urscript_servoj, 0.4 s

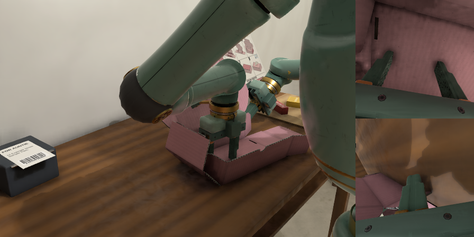R joints 42 -3 0 36 81 -102 15, 504 -55 22, -12 77 -62, 9 -62 -78, 0. L joints 39 32 -72 104 75 -103 107, 350 131 15, 0 0 -100, 15 -99 0, 69. Torso joints 390. Base. Camera -317 619 463, 81 -44 -38, -48 -88 0
servoj([0.7323, -0.0444, -0.0060, 0.6369, 1.4182, -1.7845, 0.2676]) # right
rq_move(255) # right
servoj([0.6860, 0.5595, -1.2637, 1.8065, 1.3034, -1.8055, 1.8614]) # left
rq_move(94) # left
set_torso([0.390])
set_base([0.000, 0.000, 0.0000])

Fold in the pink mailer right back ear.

servoj([0.6712, -0.0360, -0.0063, 0.7504, 1.4323, -1.8308, 0.3217]) # right
rq_move(254) # right
servoj([0.6726, 0.5512, -1.2672, 1.7762, 1.2765, -1.7751, 1.8363]) # left
set_base([0.000, 0.000, 0.0001])
